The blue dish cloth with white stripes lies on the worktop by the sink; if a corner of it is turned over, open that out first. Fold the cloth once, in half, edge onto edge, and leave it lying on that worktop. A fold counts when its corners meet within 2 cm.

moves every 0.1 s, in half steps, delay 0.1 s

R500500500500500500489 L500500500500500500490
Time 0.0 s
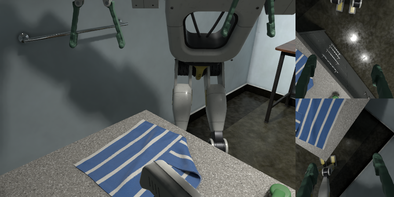C527 R467546427500600500400500505124e435452491 L578542441500600500600500495124e648439460

R502504495500498500500 L493506494501494502500
R506512487497496499473 L484514485500488506474
R509522477495492498500 L473524474500480511500
R510530470495490498475 L463530465501472515473
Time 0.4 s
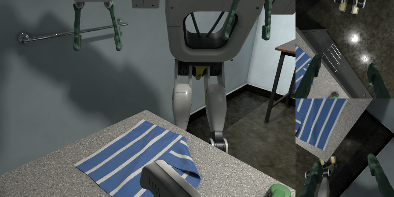C527 R468548425501600499400501502096e435453489 L575545438496600500600504503096e647442457

R512532465494490496500 L457532461502468516500
R512532465494490496473 L457534461502468516472
R511530468492488497500 L455534461502468516500
R511530468493488498469 L455534461502468516468
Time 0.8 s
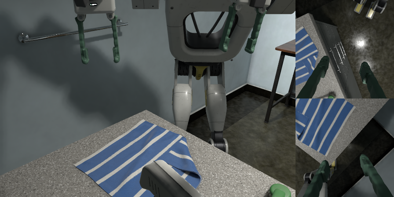C527 R471555417503600495400503494061e436456485 L566552430485599500595515527060e647451450

R513532467493490498500 L455534461502468516500
R512532465492490497463 L457534461503468518465
R513532467492488497500 L459534460505468518500
R513530467492490497473 L458534463506468517471
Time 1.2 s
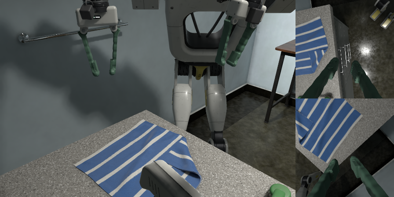C527 R474562410506599491401504486017e437460480 L557559421473596498584524549017e647462443

R513530467493490498500 L458534463507468519500
R511532468493490498500 L458532463509470518500
R513532467493488498500 L457532461509470518500
R513532467492488497500 L455534461509470518500
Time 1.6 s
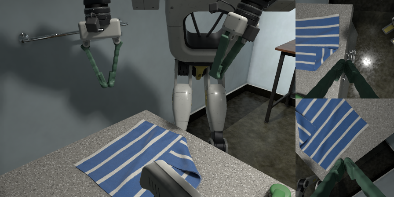C527 R477569403508599487403505478000e439464475 L548566413462593497567530568000e646473438

R511532466492490497500 L455534461511470517500
R511530466491490499500 L457534461512470519500
R513530467491490499500 L458534463512472519500
R513530467491488499500e500528483 L460534462513472518500
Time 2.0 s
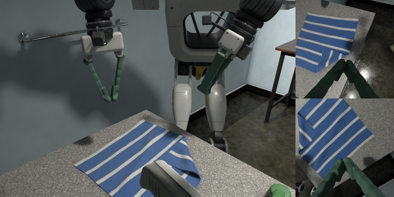C527 R479576396511598482405505470000e440468471 L538574405451587496546530583000e644486434

R513532467493488498500e495542481 L458532463515472518500
R511532468493490498500e497538482 L457532461515472518500
R511532466491490499500e502532482 L457534461515474518500
R513530467491490499500e506524483 L457534461516474520500
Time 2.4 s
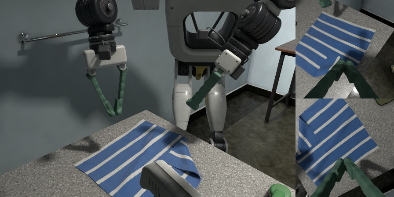C527 R482582389513597478408504462000e441476467 L529581396442581495525523594000e640498432

R514532469491490499500 L457532461518474519500
R513532467491490499500 L457534461518474519500
R511532468493490498500 L456532463518474519500
R511530466493490498500 L458532463520476518500
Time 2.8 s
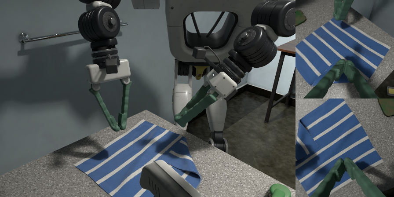C527 R485589382515595474411502455000e443480463 L520588388432573494504512599000e635512432

R510528470492490501500 L463530465517478517500
R510524477494492500500 L470524471514482514500
R507514485496496500500 L483514483510488509500
L492504495
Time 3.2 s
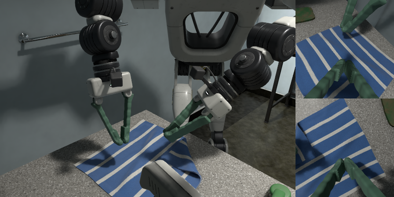C527 R487594377517594471414500450000e445484459 L514593382426567494491500600000e629521434

hold
R500498500 L500500500
hold
L500502500
R500516500 L500516500
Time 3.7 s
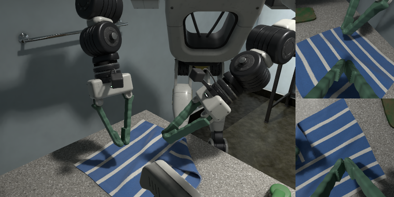C527 R487594377517594471414500450000e445484460 L514593382426567493491500600000e629521434

R500542500 L500540500
R500556500 L500554500
R500554500 L499552498
R500542500 L500544500
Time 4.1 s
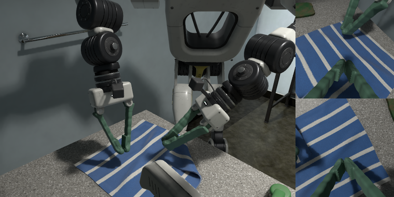C527 R487603377517594471414500450000e446490457 L514601382426567493491500600000e626527435

R498534501 L498532501
R500524500 L501524502
R500518500 L500518500
R500512500 L500512500
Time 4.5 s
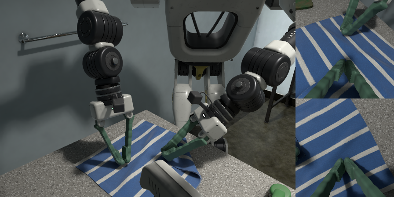C527 R487609377517594471414500450000e447494456 L513608382426567493491500600000e624530436

R498508501
L500512500
hold
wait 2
L504508500
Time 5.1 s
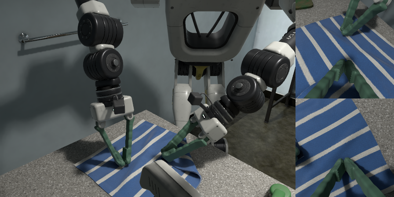C527 R487609377517594470414500450000e447494456 L513608382426567493491500600000e624530436

L511504500
L522504500
L530504501
L542504503
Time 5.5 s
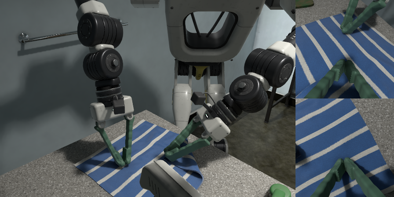C527 R487609377517594470414500450000e447494456 L517608382426567493491500600000e629530435

L551504504
L556504502
L556504502
L555504505
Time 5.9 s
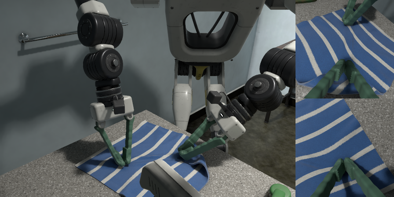C527 R487609377517594470414500450000e447494456 L528608383426567493490500600000e642529434

L555504505
L556504502
L556502502
L550496502
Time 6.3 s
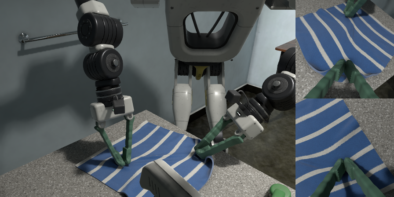C527 R487609377517594470414500450000e447494456 L539608384426567493490500600000e653529434

L544488503500500500520
R486508497 L539474502
R476506494500500500520 L537464503500502500540
R477496496 L535454502
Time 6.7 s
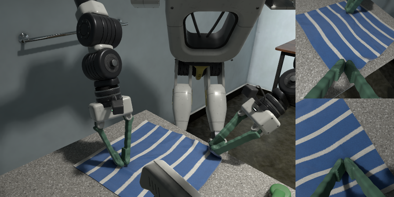C527 R485609376517594470414500450000e446494456 L548603385426567492490501600012e663525434

R489480500500500500540 L529450502
R498454501 L516464502502500499500
R501438502 L505486502
R500456500
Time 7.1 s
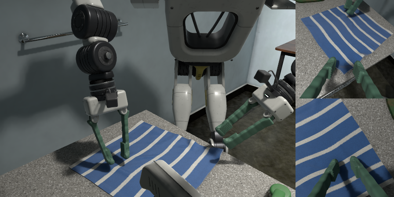C527 R483601376517594470414500450039e445489459 L552595386426567493490500600040e668521435

R500486500
hold
hold
R509498524497498499500 L496500500498504494500
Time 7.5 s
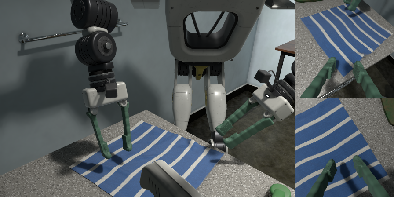C527 R483599376517594471414500450040e445487459 L552596385426567493491500600040e668521435

R518494553495498498497 L494500500498510490497
R523492577492498495500 L489498500498516484500
R527494593491498493500 L487500499498518479500
R531492599491498493500 L486500497498520479500
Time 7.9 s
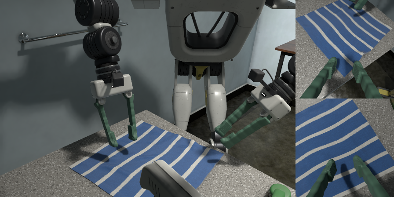C527 R488598391520592465414499448040e435485468 L550595385433574499501502600037e658515432

R534492600493496494500 L489502498498520479500
R534492600493496494500 L488500496498520479500
R533492597492496495500e454514554 L488500496498520479500
R528494584493498494500 L489500498499518481500
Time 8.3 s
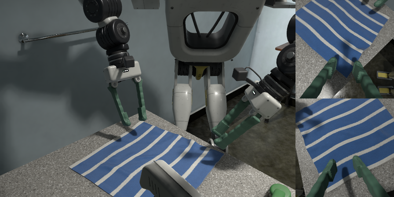C527 R495596412525588460415499447037e424486480 L548596384445583508516501599037e641507431

R520496563496498495500 L491498499501514487500
R511498534497498497500 L495498498500508494500
R506500510
L504502499499500498500
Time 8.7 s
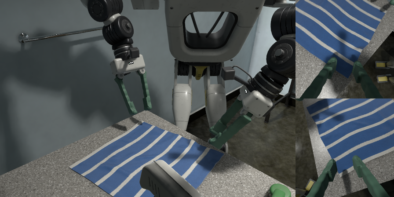C527 R498595421527586457416499446037e420488485 L546595384451586511523500597037e632505432

hold
L498500501
R498500501
hold
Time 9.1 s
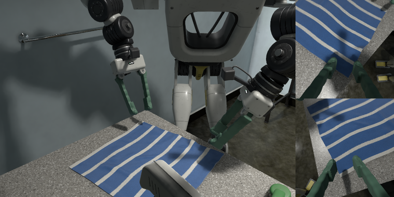C527 R498595421527586458416500446037e421488485 L546595384452587511523500597037e631505432

R498500501 L498500501
hold
hold
hold
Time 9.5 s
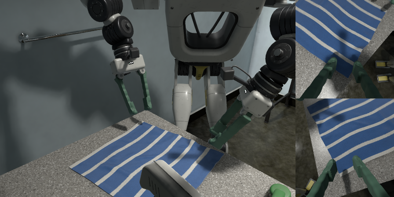C527 R498595421527586458416500446037e420488485 L546595384452587511523500597037e631505432

R499522503 L501524502
R498544505 L503544501
R498552505 L501552502
R500542500 L499540498
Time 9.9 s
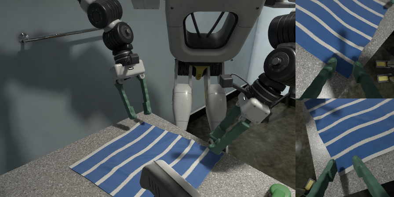C527 R497602422527587458416500446037e421492483 L546602384451587511523500597037e630509432

R501532502 L500534500
R499524503 L502524499
R501518502 L501518502
R500514500500500500488 L500514500500500500488
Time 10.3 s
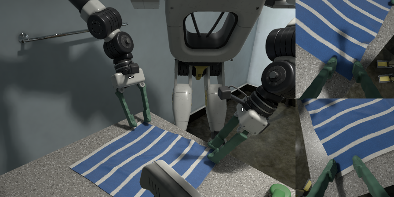C527 R497608422527586458416500446037e421495481 L546608385451587511523500597037e629513433

R505510502 L502510506
R510510505502500499490 L502510512500500500490
R514512508 L503512514500500500490
R514512508501500502490 L501512515500500500490
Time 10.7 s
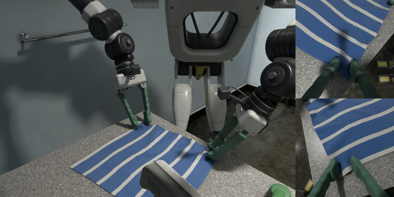C527 R499608422527586458416500446026e422495480 L546608386451586511523501597026e631513432

R514512510501500502490 L502512516502500499490
R512512508502500499490 L502512516502500499490
R507510506502500499490 L502510510502500499492
R501508504500500500492 L500508506502500499492
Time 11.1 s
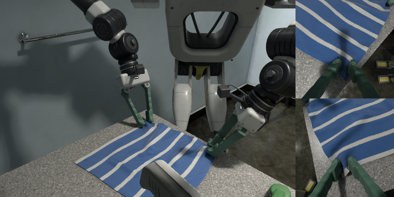C527 R502609424527586458416500446010e423495479 L547608389451586511523500597015e634512432

R498506501501500502495 L501506502500500500492
R497502499 L500502500
R500492500 L500494500500500500495
R501482502 L501482502
